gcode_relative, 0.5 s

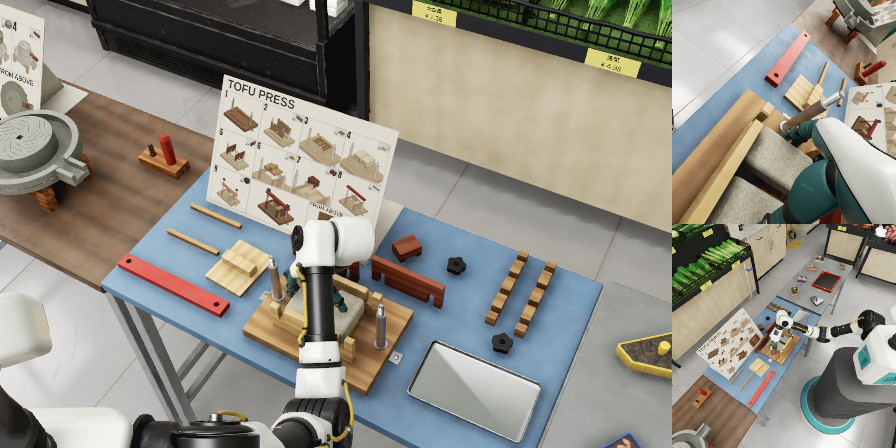R 501 -263 81, -8 -13 -99, 49 86 -15, 96, tips 15 -10 124, 24 104 125, 6 104 125, -10 40 66, -21 39 59. Base. Camera -284 -354 1228, 65 4 -76, 1 -100 -4

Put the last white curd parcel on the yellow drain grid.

G91 G1 X-3.8 Y-6.1 Z0.2
M100 (index) -0.9 -0.8 0.9
